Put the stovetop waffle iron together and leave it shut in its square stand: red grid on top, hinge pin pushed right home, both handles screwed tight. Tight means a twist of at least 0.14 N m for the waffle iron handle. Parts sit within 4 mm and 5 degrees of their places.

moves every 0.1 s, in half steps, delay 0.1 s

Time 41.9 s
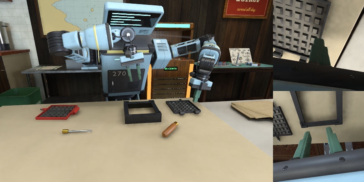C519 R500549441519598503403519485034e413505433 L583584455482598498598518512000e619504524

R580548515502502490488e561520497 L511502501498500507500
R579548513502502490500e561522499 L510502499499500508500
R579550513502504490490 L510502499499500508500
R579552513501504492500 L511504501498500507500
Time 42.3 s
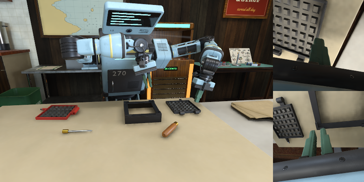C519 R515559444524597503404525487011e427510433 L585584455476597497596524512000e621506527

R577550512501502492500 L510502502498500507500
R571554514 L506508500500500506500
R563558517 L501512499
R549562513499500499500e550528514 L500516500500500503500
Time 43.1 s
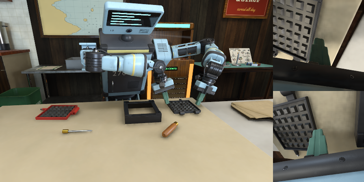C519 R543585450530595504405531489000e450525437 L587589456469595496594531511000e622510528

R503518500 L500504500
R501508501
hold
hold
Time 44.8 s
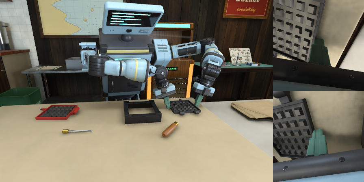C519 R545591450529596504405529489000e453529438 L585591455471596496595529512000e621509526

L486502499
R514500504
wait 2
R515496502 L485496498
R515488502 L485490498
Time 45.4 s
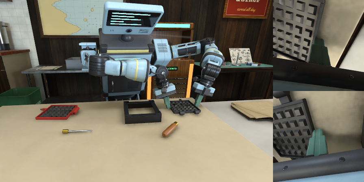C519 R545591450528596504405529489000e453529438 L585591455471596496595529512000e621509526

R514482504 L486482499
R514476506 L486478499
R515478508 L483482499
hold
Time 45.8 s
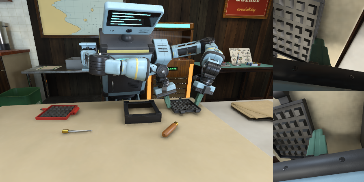C519 R545589450528596503405528489000e453528438 L585588455471596496595529512000e621508526

hold
L486496499
hold
R515492505 L483494499
R512488505 L482492497
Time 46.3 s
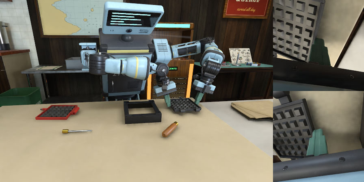C519 R545588450528596503405528489000e453527438 L585587455472596497595529512000e621508527

R510482505 L479486497
R507476502 L475478496
R503466500 L471468494
R499456499 L468460494
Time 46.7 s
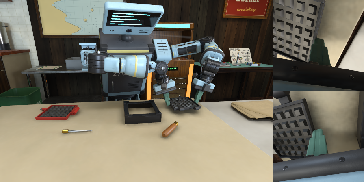C519 R543585449528596503405528489000e452526438 L584584455472596497595528512000e621507526

R493454498 L462458491
R485460495 L457462487
R475470490 L450472486
R464484487 L442484482
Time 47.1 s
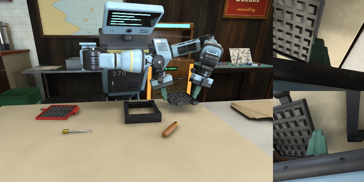C519 R538577447528596503405528489000e447522436 L578577453472596497595529512000e619503525

R456492486 L437494481
R454494485 L439496479498502504500
R453494483 L442496480
R450496486500502494500 L442496480
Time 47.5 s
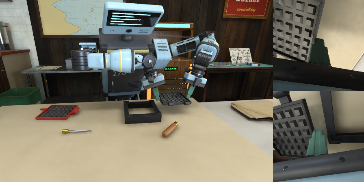C519 R526576443529596503405529489000e436522432 L567576449471596497595529511000e616499517

R449498484 L442496480
R447498483 L443496481
R446496481 L446496481
R446496481 L449496481
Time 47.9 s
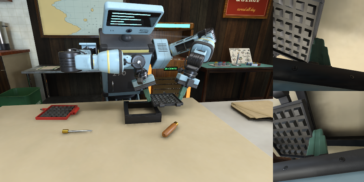C519 R516576440530595503405530490000e422523431 L557576445471596497595529511000e611495508

R446496481 L450498480
R446500481 L447500480
R452502482 L442500480
R458500483 L436500479
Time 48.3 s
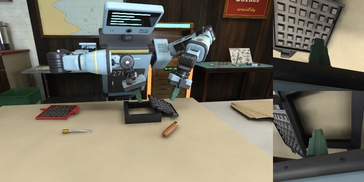C519 R503576435531595503406531490000e410524431 L544575440470595496595530511000e604493500

R461500484 L435500480
R460500482 L435498478500502500500
R463500482 L437500481
R467502484 L442502482
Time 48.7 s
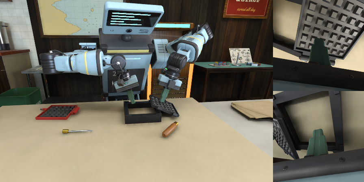C519 R494576431531595503406531490000e401526432 L530575435470595497595530510000e595490489

R479506489 L453506486
R493510493 L467510490
R503512497 L476512494
R506510500 L480514496
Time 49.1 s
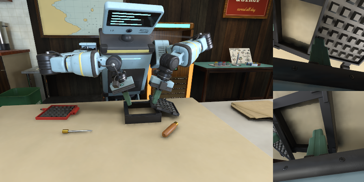C519 R491577429531595503406531490000e396527433 L521576433470595497595530510000e594503482

R504508499 L487514498
hold
hold
hold
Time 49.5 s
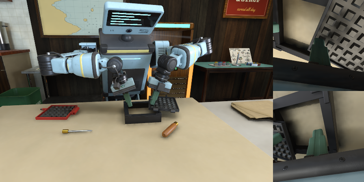C519 R491579429531595503406531490000e397527433 L519577432470595497595530510000e594509480

L500508500e510536499
hold
L500508500
R500498500 L500506500
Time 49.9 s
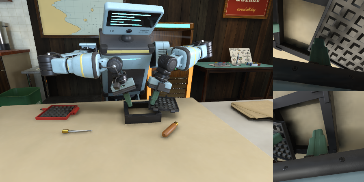C519 R491578429531595503406531490000e397528433 L519577432470595497595530510000e595513480

L500504500
L500502500
L501502501
L499502501
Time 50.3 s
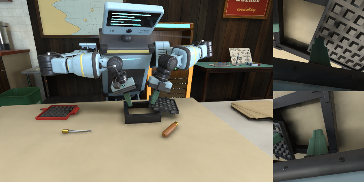C519 R491578429531595503406531490000e397528433 L519577432470595497595530510000e596513480

L499502501
L497500503
L497500503
L497500503500500503500
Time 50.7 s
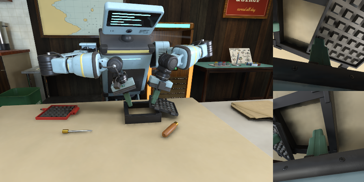C519 R491578429531595503406531490000e397528433 L519576432470595497595530510000e596512481

L499498501
L497498500
L497498500
L497498500
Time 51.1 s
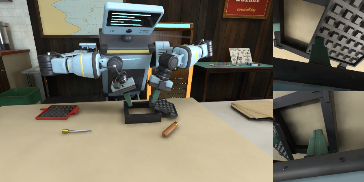C519 R491578429531595503406531490000e397528433 L520575432470595497595531510000e596512481

L497496500
L497496500
L497494500
hold
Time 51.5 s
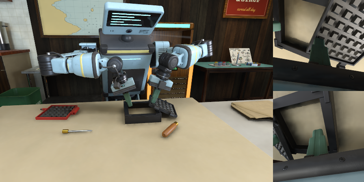C519 R491578429531595503406531490000e397528433 L519575432470595497595531510000e596512481

hold
L499496499
hold
hold
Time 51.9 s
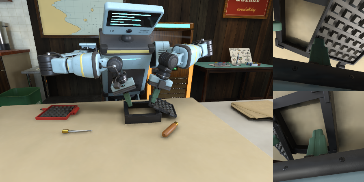C519 R491578429531595503406531490000e397528433 L519574432469595497595531510000e596511481

hold
hold
hold
hold
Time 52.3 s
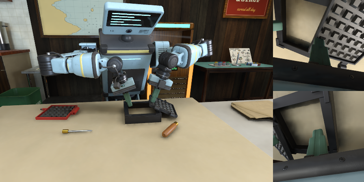C519 R491578429531595503406531490000e397528433 L519574432469595497595531510000e596511481

hold
hold
hold
L503496503
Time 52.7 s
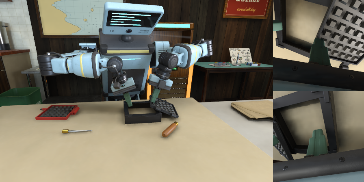C519 R491578429531595503406531490000e397528433 L519574432469595497595531510000e596511481

L507492502
L514482504
L521478506
L532482506
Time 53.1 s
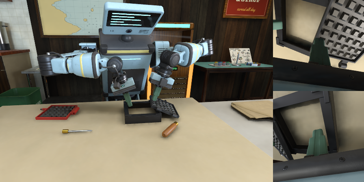C519 R491578429531595503406531490000e397528433 L521571433469595496594531510000e597510483

L546492507
L556502509e535514533
L562510512
L566512511
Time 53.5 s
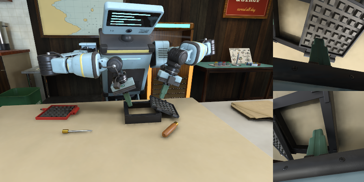C519 R491578429531595503406531490000e397527433 L532570435469595496594531510000e603511489

L566512511
L562506509
L556502509
L546502507
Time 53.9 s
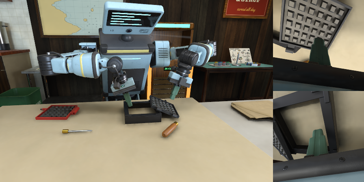C519 R491578429531595503406531490000e397527433 L546572437469595496594531510000e610513498

L537502505e514510522
L524502503e509510513
L515502502
hold
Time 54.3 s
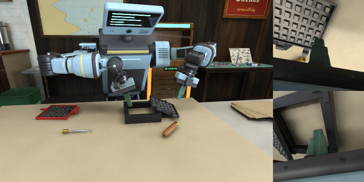C519 R491578429531595503406531490000e397528433 L553572438469595496594531510000e614515503

L503502500
hold
hold
R503500503501502501500 L500502500
R504498504500502503500 L500506500500502497500
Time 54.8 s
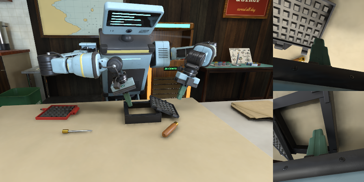C519 R491578429531595503405531490000e397528433 L554572438469595497595531510000e614515504

R510498505500502506500 L501510501500504497500
R515498508499504508500 L503512500500504497500
R521498511499504511500 L504518499500504494500
R526498514501506513500 L506522500500506494500
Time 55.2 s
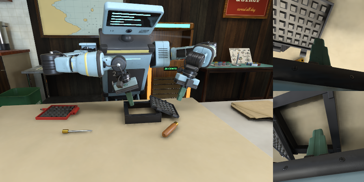C519 R494578431526597502404526492000e401526432 L554575438471596497595529508000e614515503

R530496516499506514500 L504524502500508494500
R533496519499506517500 L503526500499508493500
R534496518499508517500 L504526499501508492500
R534496518500508516500 L506526500501510492500
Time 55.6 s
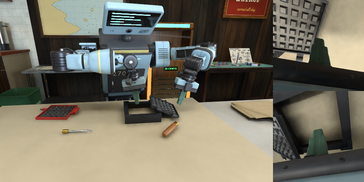C519 R501577434515599501401515497000e414523431 L555580438476597499597524502000e613516501

R533496519500508516500 L504526502499508493500
R533496519499506517500e562478507 L500526503500506494500
R532496517499504514500 L497526500
R529498512499504511500 L496524498
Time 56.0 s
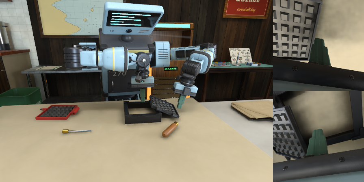C519 R508576438502600500400502502000e428519431 L556586438481598501598519497000e612517499

R528502505 L496522498e499516496
R524506500 L497518497
R517506501 L499512499
R511502501 L499504499
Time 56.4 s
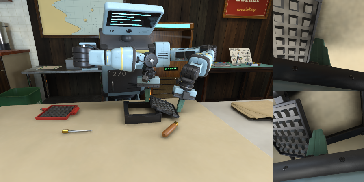C519 R513577439498600500400498504000e437519433 L555591438481598501598519497000e611520497

L499502499
hold
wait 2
R501498499
R503498497 L499500501
